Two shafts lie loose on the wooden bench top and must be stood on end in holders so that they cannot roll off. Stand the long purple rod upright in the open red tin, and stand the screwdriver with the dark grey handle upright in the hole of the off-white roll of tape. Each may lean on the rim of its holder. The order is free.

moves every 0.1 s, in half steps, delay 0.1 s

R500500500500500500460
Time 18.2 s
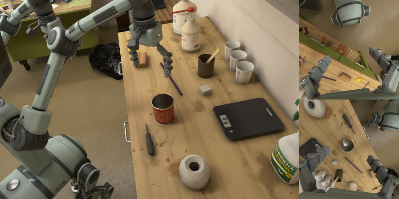C544 R487616404500600500419500559116e414593425 L392627460500600500419500558116e325603498

R498498492502494500460
R495496479504486501460e487474481
R488506460508472500500e473454463
R483526440512456499500e468452460
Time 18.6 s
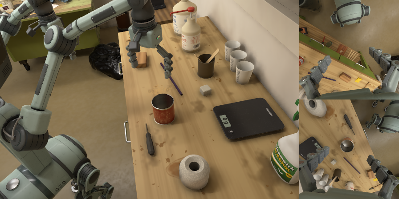C544 R485616399500600504413498549112e411587420 L392627460500600500419500558116e325603498

R483552430512450499460e475464467
R485574428512452497460e488476474
R486592433512456497500e496484476
R485600440509460496500e505488476
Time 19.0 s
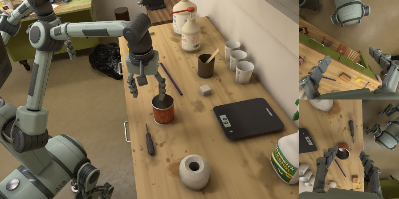C544 R482632384498599514401496513062e408581413 L391627460500600500419500558116e325603498

R487606448509464496500e516500488
R487612456507470496500e524506490
R492608467505476497500
R494596477503484497500
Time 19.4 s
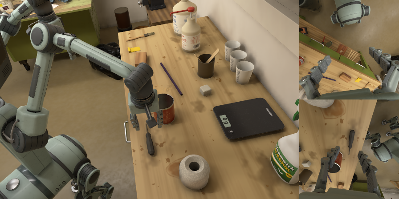C544 R479656374497598520401499489062e413581410 L392627460500600500419500558116e325603498

R497574486501490498500
R499550494
R500528498
hold
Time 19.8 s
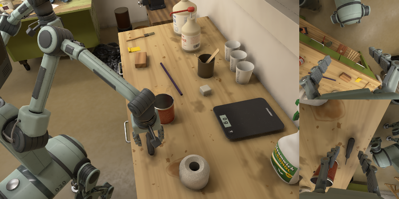C544 R479668372497598521401500485062e417583409 L392627460500600500419500558116e325603498

hold
hold
hold
R500512500e501498496
R498524500500498500500
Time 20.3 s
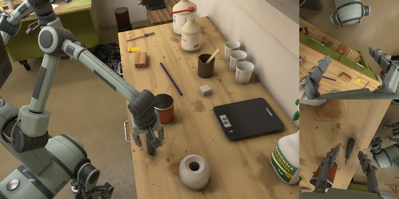C544 R479669372497598521401500485062e417583409 L391627460500600500419500558116e325603498

R498532500
R500534500500500500460
R500526500500500500460
R500516500500500500460
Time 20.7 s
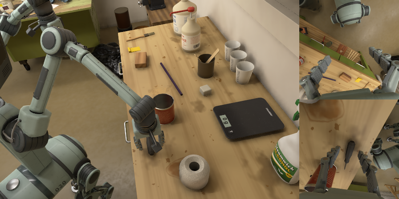C544 R479676372497598521401500484062e419585409 L392627460500600500419500558116e325603498

R500508500
R500502500500500500460
R500500500500500500460
R500498500500500500472
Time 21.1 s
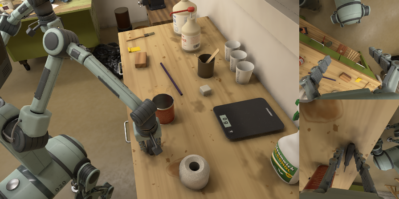C544 R479677372497598521401500484023e420585409 L392627460500600500419500558116e325603498

hold
hold
hold
R499482502
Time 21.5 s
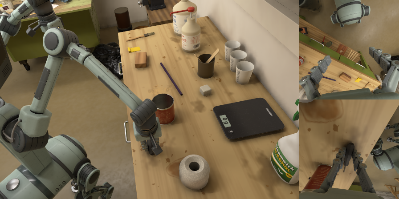C544 R479677372497598521401500484022e420585409 L391627460500600500419500558116e325603498

R499460502
R498432500
R497414497e469478493
R498422500e473478490
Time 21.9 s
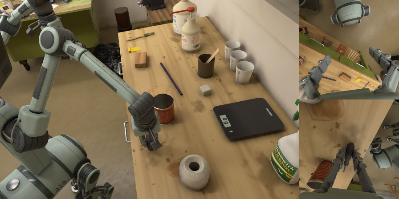C544 R478666372497598521401500484022e414582409 L392627460500600500419500558116e325603498

R500444502
R502472501
R500492500
hold
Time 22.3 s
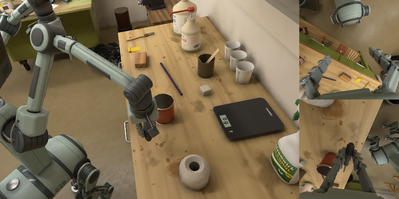C544 R478656372497598521401500484022e412580408 L392627460500600500419500558116e325603498

R500500500
R502498500498500500500
R507486496494500499500
R514472488486502501500
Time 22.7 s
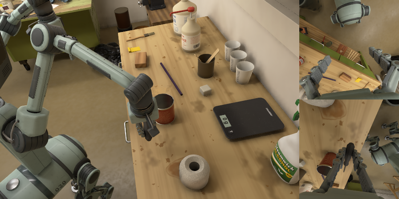C544 R479654372497598519401500484022e412581409 L392627460500600500419500558116e325603498

R525456475470504503500
R537444466456506505500
R544442461448508504500
R547448456441510502500e535550535
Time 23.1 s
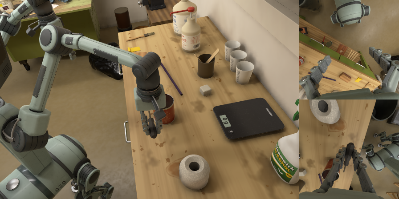C544 R486643365494599489401493490022e417588415 L391627460500600500419500558116e325603498

R549454455438510501500
R549456457438510501500
R551460455438508499500
R550466453437506497500
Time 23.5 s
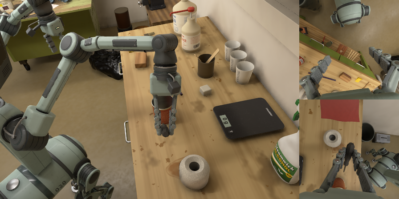C544 R497633355491584446400490501022e427601422 L392627460500600500419500558116e325603498

R552468452435506495500
R554472450437506495500
R551482455443504495500e542576504
R544490461452502495500
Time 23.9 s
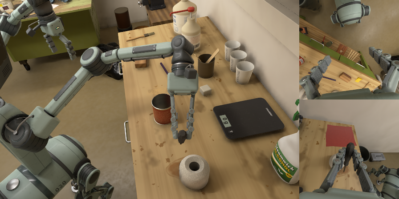C544 R509627345490551414401496509022e437619424 L392627460500600500419500558116e325603498

R534498471466500496500
R524504480479498497500
R512502489
hold
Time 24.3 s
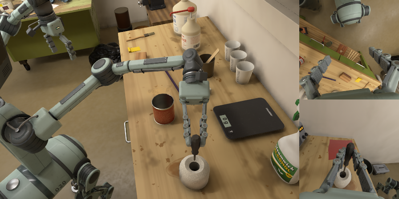C544 R514627340491534406400500509022e442628424 L392627460500600500419500558116e325603498

hold
hold
R501518504
R501536506
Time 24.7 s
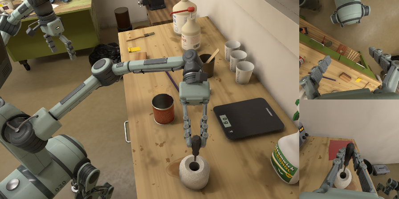C544 R514628340492535407400500509022e442629424 L391627460500600500419500558116e325603498

R500552508498502500500
R496562509
R498560507
R499550504
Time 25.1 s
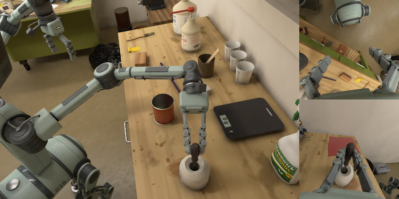C544 R514641342491534406400500510022e441637427 L392627460500600500419500558116e325603498

R501540504502500500500e496512507
R501532504
R499530504
R499528504
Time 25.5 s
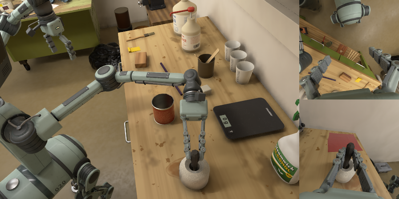C544 R514649342491534407400500510022e441640429 L391627460500600500419500558116e325603498

R501520504
R500512502
R500506502
R500502500
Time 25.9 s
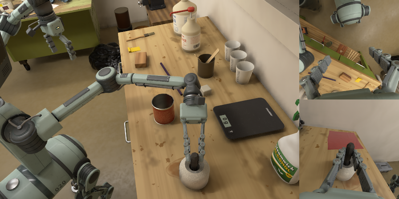C544 R514652343491535407400500510022e440642429 L392627460500600500419500558116e325603498

hold
hold
R500500500500500500522
hold
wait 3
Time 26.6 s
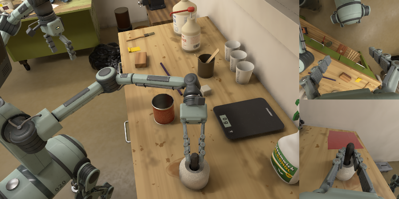C544 R514652343491535407400500510031e440642429 L391627460500600500419500558116e325603498

hold
hold
hold
R502498510500500500528
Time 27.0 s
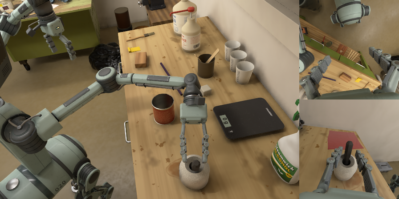C544 R514652343491535407400500510044e440642429 L391627460500600500419500558116e325603498

R504496526
R506488552
R508478576
R509466586
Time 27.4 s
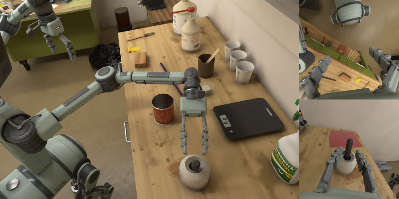C544 R516650354491535407400500510051e439641431 L392627460500600500419500558116e325603498

R509456586
R509458570
R506466550e504476491
R503478528e502482491
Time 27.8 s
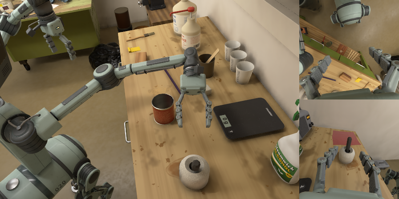C544 R517641370491534407400500510072e439637430 L391627460500600500419500558116e325603498

R501490512
hold
hold
hold
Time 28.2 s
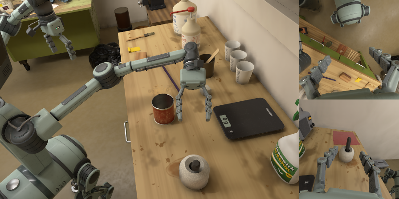C544 R517640371491535407400500510072e440636429 L391627460500600500419500558116e325603498

R496498515507500502478
R490496535515498504500
R485494565528496506500
R481496591541496507500
